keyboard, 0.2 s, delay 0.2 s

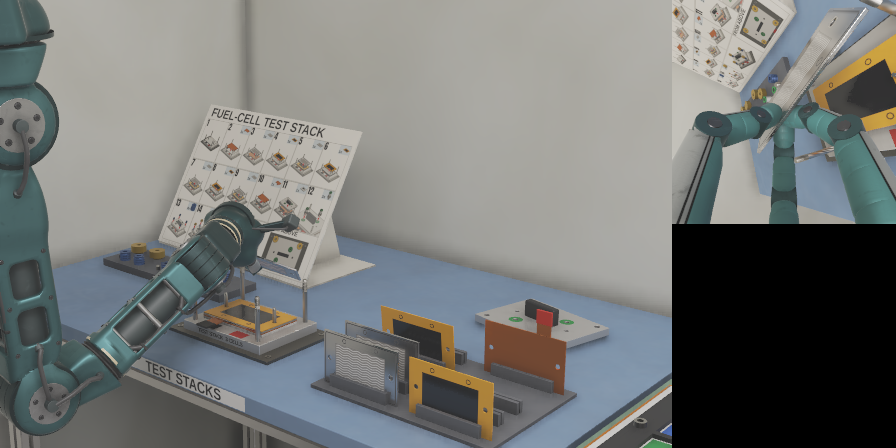R -147 509 1617, 5 50 87, -32 83 -46, 0, tips 0 -11 152, 6 3 151, -5 3 151. Base. Camera 641, 0 27 96, 100 0 0

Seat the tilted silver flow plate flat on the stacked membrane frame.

> a1 r6 s1 i2 e1 l1 z29
